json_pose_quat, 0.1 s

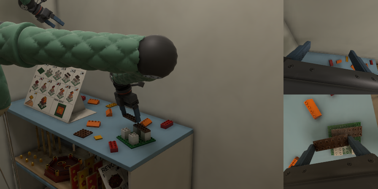R 598 -337 94, 25 -2 -97, -12 -99 -1, 95. L 705 379 441, 75 -18 -64, -8 -98 18, 110. Base. Camera -312 -1281 643, 68 66 -32, 69 -72 -1
{"right": {"position": [0.598, -0.337, 0.094], "rotation": [0.005, 0.990, -0.058, 0.128], "gripper": 0.095}, "left": {"position": [0.705, 0.379, 0.441], "rotation": [0.099, 0.905, 0.000, 0.415], "gripper": 0.110}, "base": [0.000, 0.000, 0.000]}

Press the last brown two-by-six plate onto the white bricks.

{"right": {"position": [0.560, -0.365, 0.092], "rotation": [0.014, 0.987, -0.096, 0.125], "gripper": 0.085}, "left": {"position": [0.704, 0.379, 0.440], "rotation": [0.099, 0.905, 0.001, 0.415]}}
